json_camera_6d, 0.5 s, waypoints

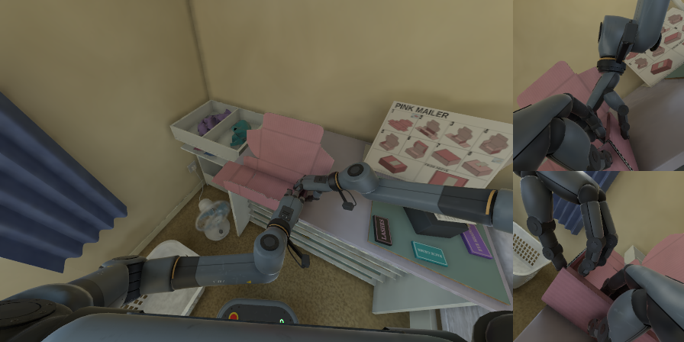R 182 104 662, -13 62 78, -89 -42 19, 11, tips 17 35 122, 25 63 124, 6 63 123, -14 63 120. L 134 127 592, 27 14 95, -35 94 -3, 22, tips 18 -31 124, 25 -67 124, 6 -72 124, -15 -73 121. Base. Head 3 48. Camera 1362, 0 -67 -74
{"right": {"position": [0.182, 0.104, 0.662], "rotation": [-0.439, 0.667, -0.602, -0.890, -0.417, 0.187], "gripper": 0.011, "thumb": [0.017, 0.035, 0.122], "index": [0.025, 0.063, 0.124], "middle": [0.006, 0.063, 0.123], "ring": [-0.014, 0.063, 0.120]}, "left": {"position": [0.134, 0.127, 0.592], "rotation": [0.897, 0.323, -0.303, -0.349, 0.936, -0.035], "gripper": 0.022, "thumb": [0.018, -0.031, 0.124], "index": [0.025, -0.067, 0.124], "middle": [0.006, -0.072, 0.124], "ring": [-0.015, -0.073, 0.121]}, "base": [0.000, 0.000, 0.000], "head": [0.052, 0.839]}

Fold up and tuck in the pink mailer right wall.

{"right": {"position": [0.181, 0.103, 0.664], "rotation": [-0.441, 0.661, -0.607, -0.888, -0.419, 0.189], "gripper": 0.000, "thumb": [0.022, 0.067, 0.105], "index": [0.023, 0.045, 0.117], "middle": [0.006, 0.056, 0.120], "ring": [-0.014, 0.061, 0.119]}, "left": {"position": [0.132, 0.128, 0.593], "rotation": [0.897, 0.325, -0.299, -0.354, 0.934, -0.045], "gripper": 0.007, "thumb": [0.019, -0.033, 0.123], "index": [0.025, -0.056, 0.120], "middle": [0.006, -0.072, 0.124], "ring": [-0.015, -0.073, 0.121]}, "base": [0.000, 0.000, 0.000], "head": [0.055, 0.838]}
